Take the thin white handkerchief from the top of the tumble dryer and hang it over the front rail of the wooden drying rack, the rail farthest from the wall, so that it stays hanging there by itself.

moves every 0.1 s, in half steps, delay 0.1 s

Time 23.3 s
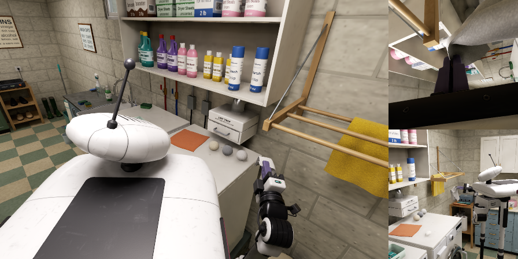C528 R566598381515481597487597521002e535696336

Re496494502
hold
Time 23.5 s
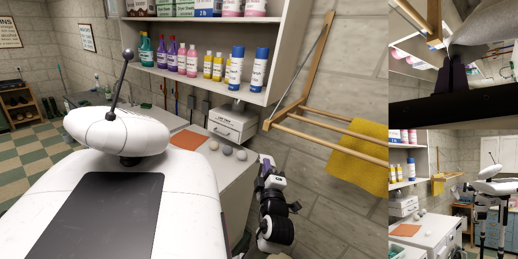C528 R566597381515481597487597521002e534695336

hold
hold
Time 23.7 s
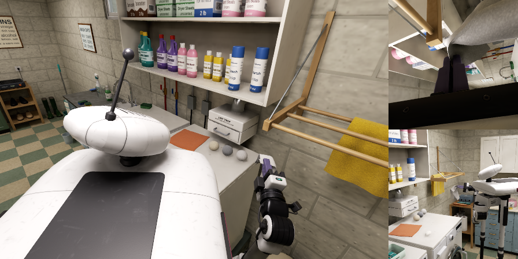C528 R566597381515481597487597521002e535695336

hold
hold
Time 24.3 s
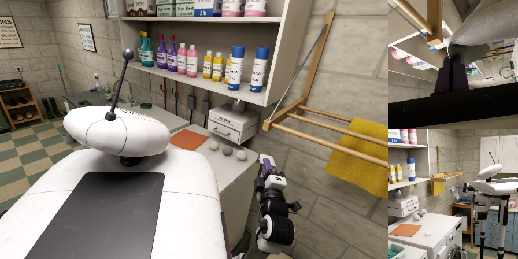C528 R566597381515481597487597521002e535695336

R519426491501502492500
R523406490501504490500
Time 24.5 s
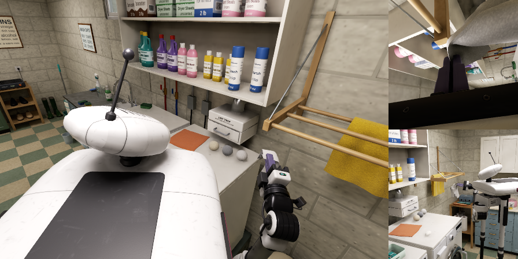C528 R568588380514480597490597522002e539687335

R527388490501504490500
R531380490501504490500
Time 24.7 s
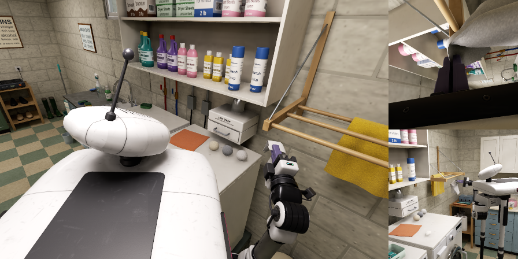C528 R571576379515479597494597522002e543675333

R531378488503506490500
R531378488503506488500
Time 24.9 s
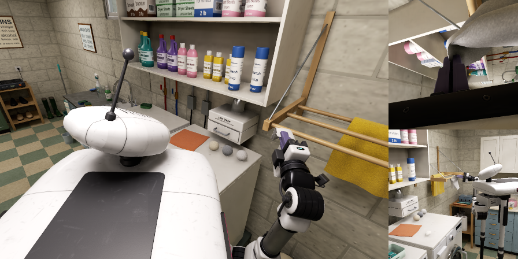C528 R575562378515478596498597522002e546663332

R535380492503504488500
R540386501503502490500
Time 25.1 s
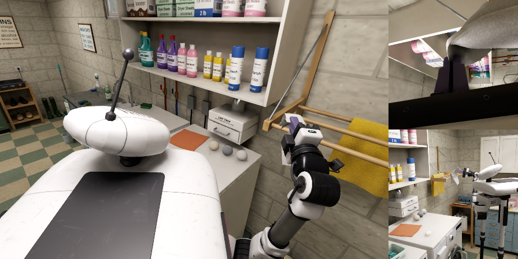C528 R577552377516478596502597522002e547656332

R547406517503500492500
R552430532503498492500
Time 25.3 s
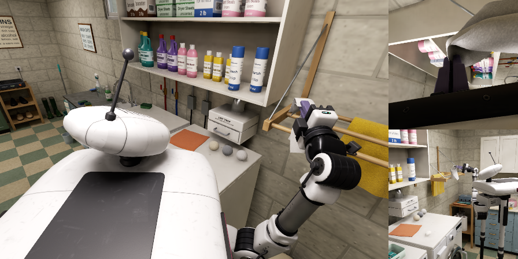C528 R582540377515477596505597523002e548643333

R559454544502498494500
R562470554502496496500
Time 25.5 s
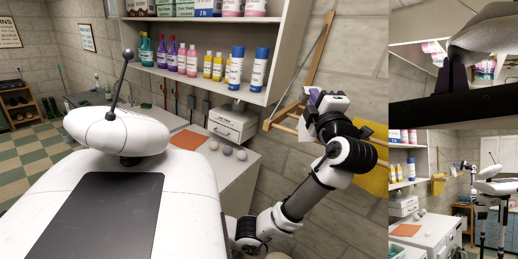C528 R587533381512476596508597524002e548633336

R564484560502494498500
R564492564502492498500
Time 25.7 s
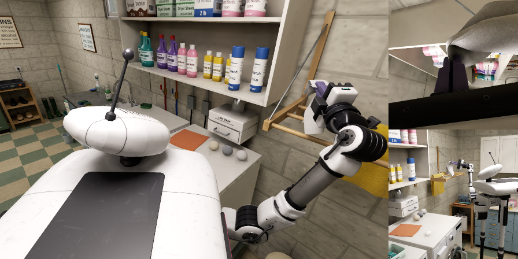C528 R596530389509475596508597524002e548624343

R562496562502492498500
R556504558502494500500
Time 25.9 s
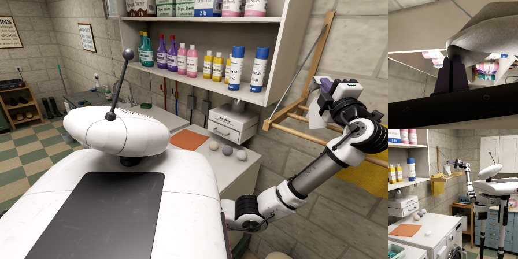C528 R603530396505474597508596525002e547618348

R539524541500496500500
R523544522496496500500
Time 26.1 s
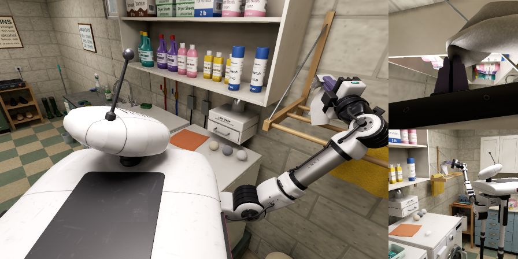C528 R607532401503474597507596525002e546615352

R508554503494496500500
R495556492494496500500
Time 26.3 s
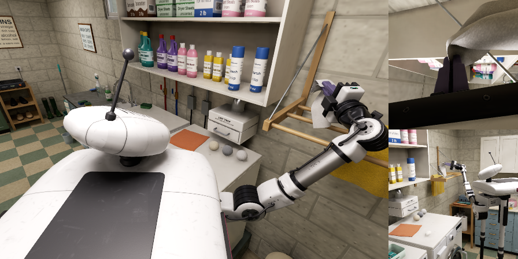C528 R608538402502477597507597523002e548619351

R481552481496492500500
R472546472496488500500
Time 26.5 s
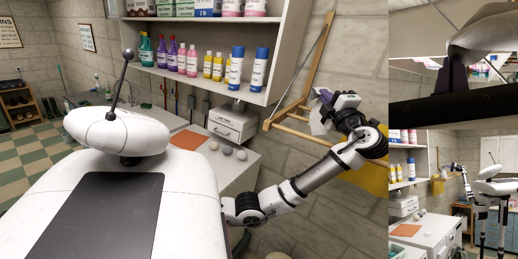C528 R606543400499478598507597522002e550626350

R466540464498484500500e509536493
R461534459498480500500
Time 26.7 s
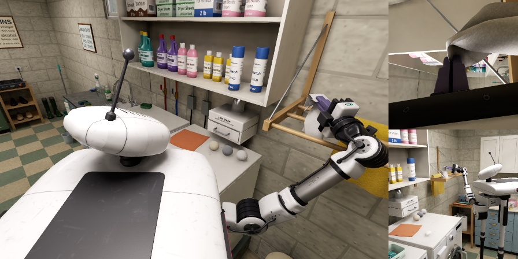C528 R602548396494479598506597522002e550631349

R462538463496478498500
R464542465496480496500
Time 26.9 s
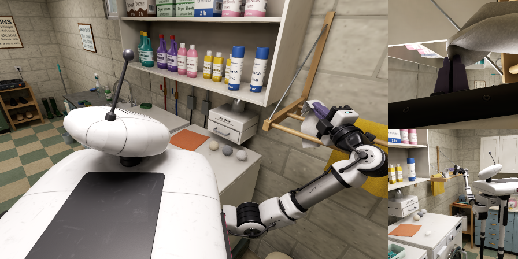C528 R598552392486480597505598521002e551633348

R472550468496482494500
R476554474497482492500
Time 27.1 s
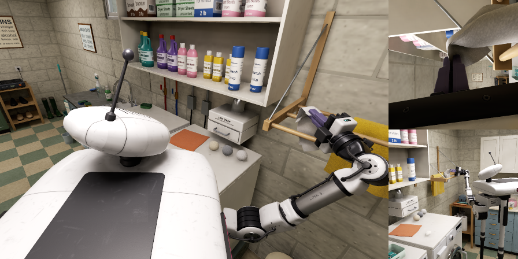C528 R595557388480482596505598520002e551637346

R477556478497482490500
R477556478499484486500
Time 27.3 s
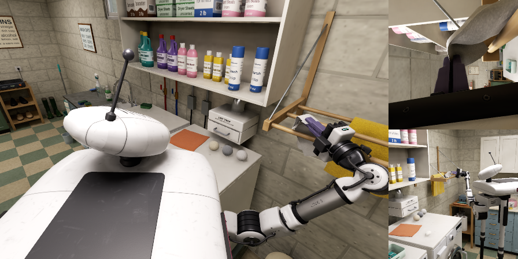C528 R593562386474483595507598519002e551639346

R479554479501486482500
R481550481503486480500
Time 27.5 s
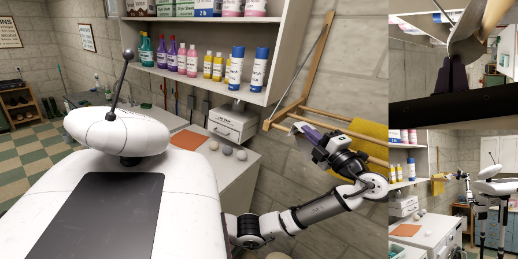C528 R591568384468484594511597520002e551643346

R485550485508488476500
R489550489512492473500e499538492
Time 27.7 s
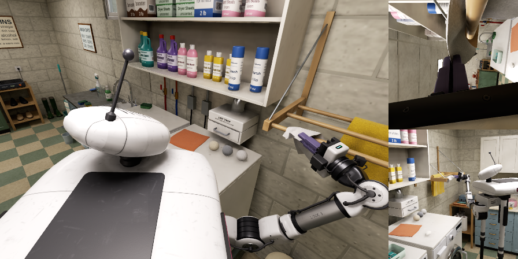C528 R588575381461485591520595524002e552649347

R494548494512496471500
R500544498512498473500
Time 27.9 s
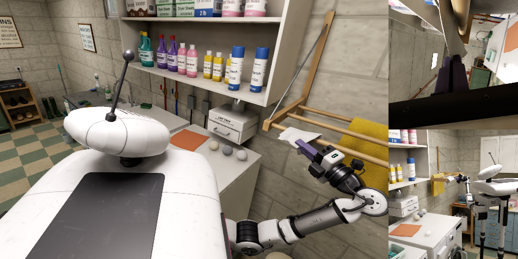C528 R588579381459485590528592528002e551651346

R504540504512500475500
R506538506509502479500
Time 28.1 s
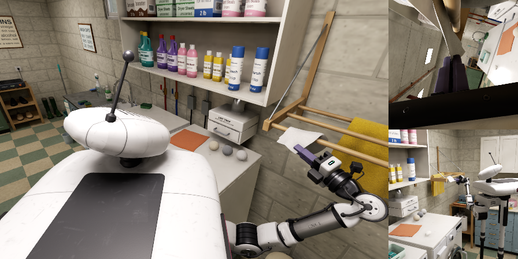C528 R588585381457485589539586533002e551656347

R504522504505502486500
hold
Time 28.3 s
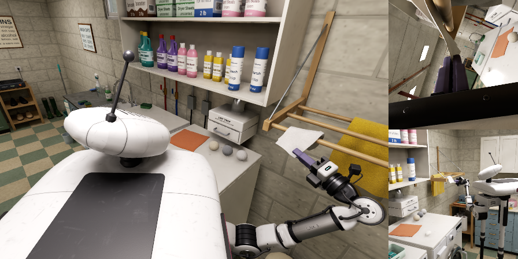C528 R589587381457485589543583535002e551658347

R500500500
hold
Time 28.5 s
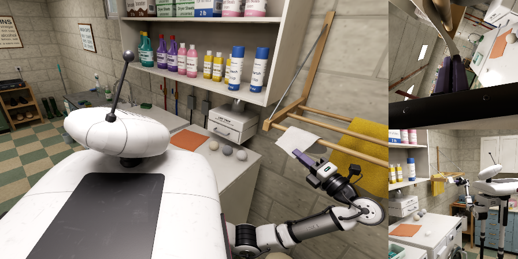C528 R588588381457486589544583535002e551658347

hold
hold
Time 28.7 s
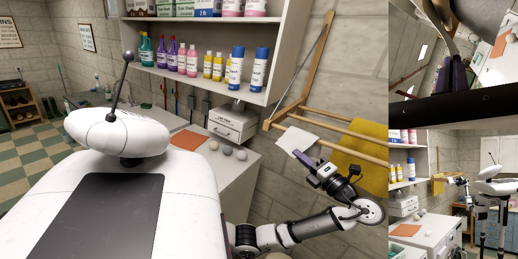C528 R589588381457486589544583535002e551658347

hold
hold
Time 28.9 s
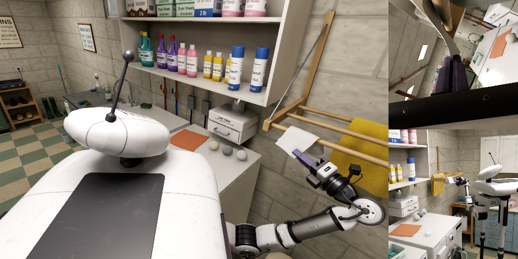C528 R589588381457486589544583535002e551658347

hold
hold
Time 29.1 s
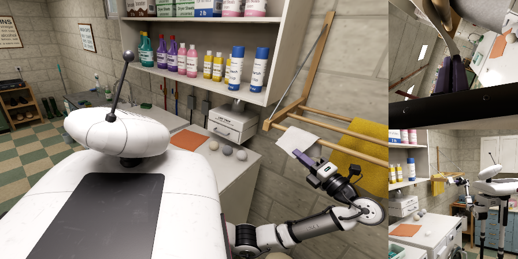C528 R589588381457486589544583535002e551658347

hold
hold
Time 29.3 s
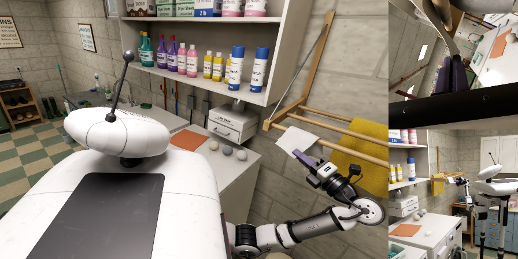C528 R589588381457486589544583534002e551658347

hold
hold
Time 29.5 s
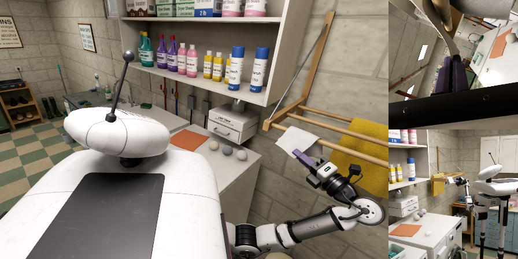C528 R589588381457486589544583534002e551658347

hold
hold
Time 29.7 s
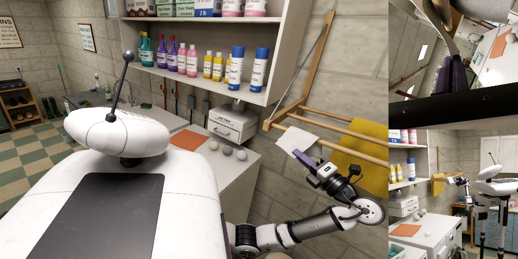C528 R589588381457486589544583534002e551658347

hold
hold
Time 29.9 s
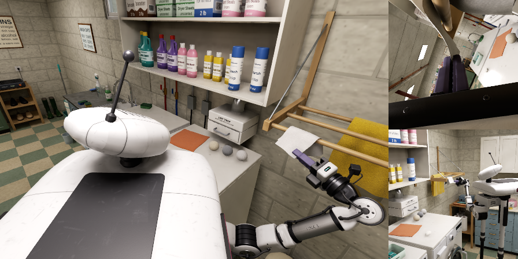C528 R589588381457486589544583535002e551658347

hold
hold
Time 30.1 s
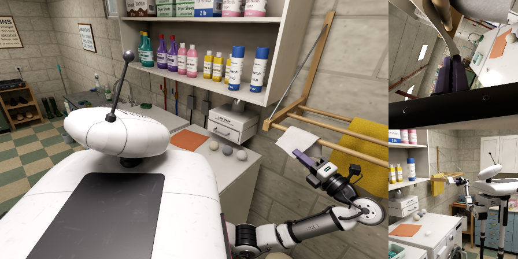C528 R589588381457486589544583534002e551658347

hold
hold
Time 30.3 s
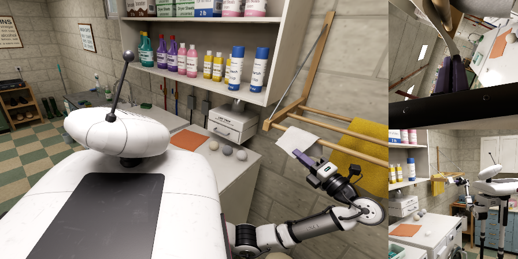C528 R589588381457486589544583534002e551658347

hold
hold
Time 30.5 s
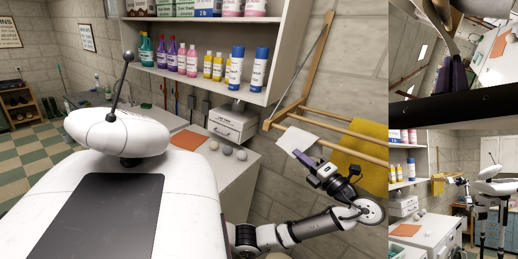C528 R589588381457486589544583535002e551658347

hold
hold
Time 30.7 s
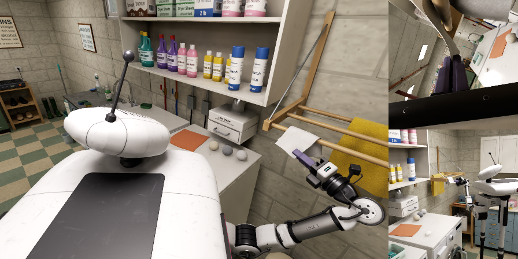C528 R589588381457486589544583534002e551658347

hold
hold
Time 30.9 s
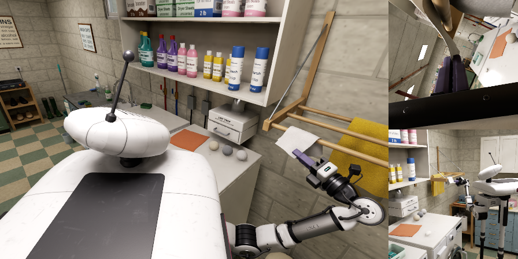C528 R589588381457486589544583535002e551658347

hold
hold
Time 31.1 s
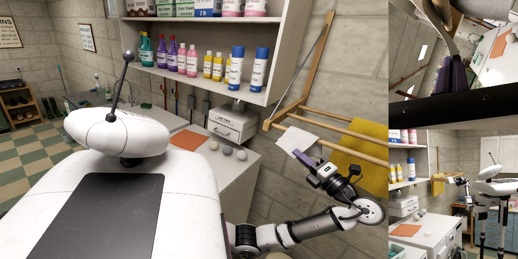C528 R589588381457486589544583534002e551658347

hold
hold
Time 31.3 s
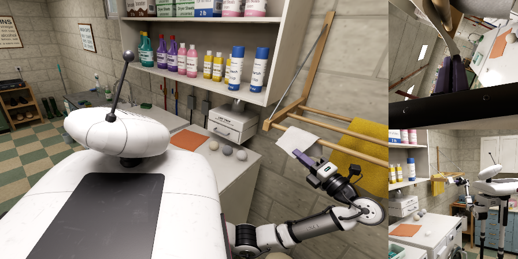C528 R589588381457486589544583534002e551658347

R500500500500500500534
hold
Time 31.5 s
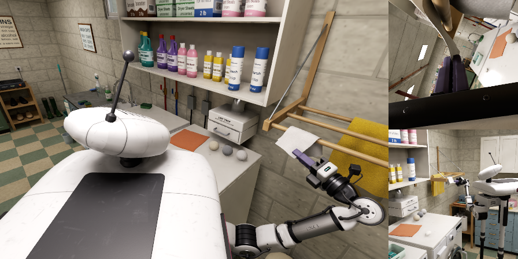C528 R589588381457486589544583534002e551658347

hold
hold
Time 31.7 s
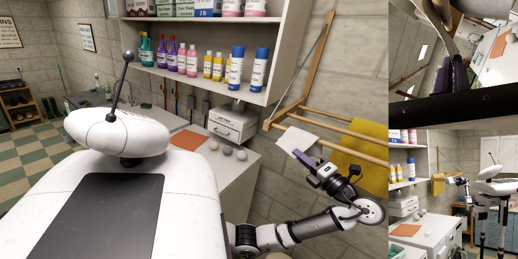C528 R589588381457486589544583534012e551658347

hold
hold
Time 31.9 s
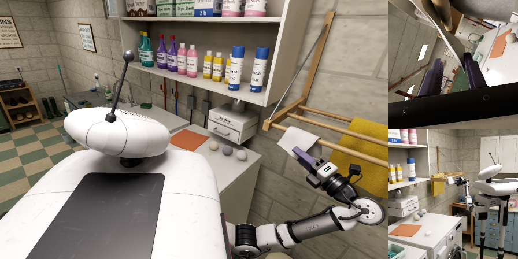C528 R589588381457486589544583535036e551658347

hold
R504502494
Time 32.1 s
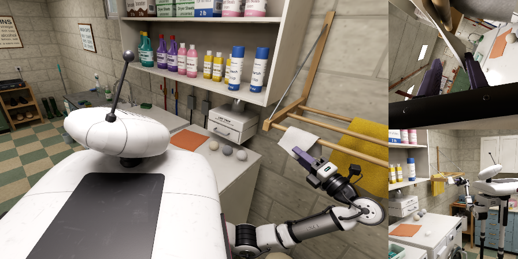C528 R589588381457486589544583535036e551658347

R511504487500502500500
R518504477
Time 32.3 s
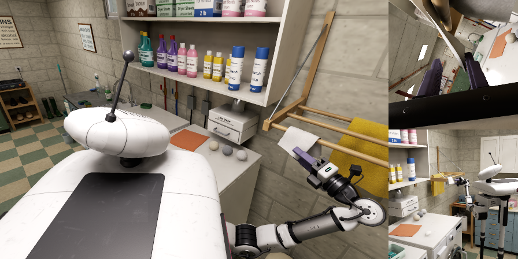C528 R590588380457486589544583534036e551657346

R522504473500502500500
R524504472500502500500
